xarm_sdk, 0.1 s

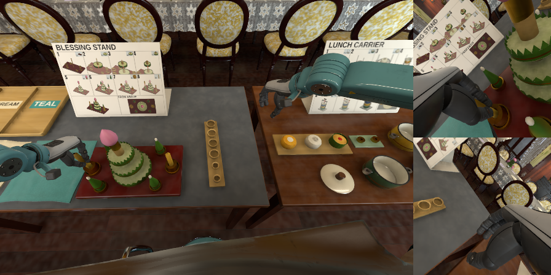R 506 -275 182, 0 0 -100, 97 22 0, 40, tips 15 19 124, 21 74 126, 4 74 125. L 440 349 99, 0 -2 -100, -98 21 0, 4, tips 14 -34 124, 21 -48 125, 3 -58 125. Base. Head -8 55. Camera 121 -10 610, 57 -8 -82, -14 -99 0
right.set_servo_cartesian([505.8, -274.9, 182.5, -179.9, 0.1, 103.0])
right.set_gripper_position(352)
right.move_thumb(14.8, 19.5, 124.3)
right.move_index(21.0, 74.1, 125.7)
right.move_middle(3.6, 74.3, 124.9)
left.set_servo_cartesian([439.6, 349.5, 99.0, -179.7, -0.9, -102.2])
left.set_gripper_position(35)
left.move_thumb(14.3, -34.2, 124.4)
left.move_index(21.2, -48.3, 125.0)
left.move_middle(3.3, -58.0, 125.5)
base.move(0.0, 0.0, 0.0)
head.move(-8.0, 55.0)

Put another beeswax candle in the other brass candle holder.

right.set_servo_cartesian([505.7, -274.9, 182.5, -179.9, 0.1, 103.0])
right.move_thumb(14.9, 19.5, 124.3)
right.move_index(21.0, 74.1, 125.8)
right.move_middle(3.6, 73.5, 124.8)
left.set_servo_cartesian([439.6, 349.3, 93.1, -179.7, -0.9, -102.2])
left.set_gripper_position(0)
left.move_thumb(13.3, -41.7, 122.2)
left.move_index(21.1, -47.5, 124.3)
left.move_middle(4.2, -50.1, 121.7)
base.move(0.0, -0.1, 0.0)
